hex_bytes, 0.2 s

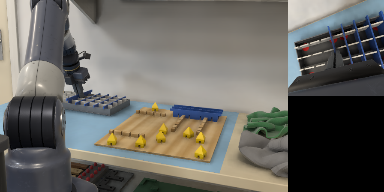R -253 326 1359, 16 91 38, 92 0 -39, 3. Base. Camera 1171, 0 23 97, 100 -2 0

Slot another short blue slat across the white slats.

7EC7FD82A800800800FF9800800800
